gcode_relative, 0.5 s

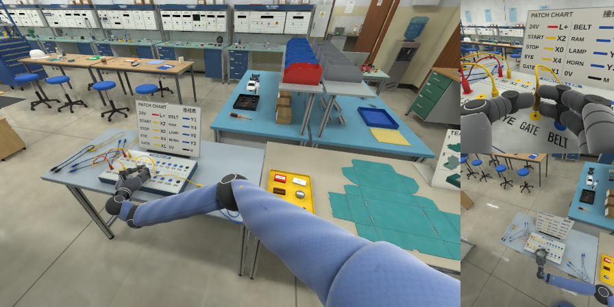R 895 405 85, 99 2 -17, 2 -100 0, 3, tips 0 -15 159, 15 9 160, -15 12 161. Base. Head -5 38. Camera 143 -7 751, 78 -7 -62, -9 -100 0

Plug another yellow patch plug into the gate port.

G91 G1 X-0.6 Y0.5 Z-5.6 A0.0 B0.0 C0.0 S0.2
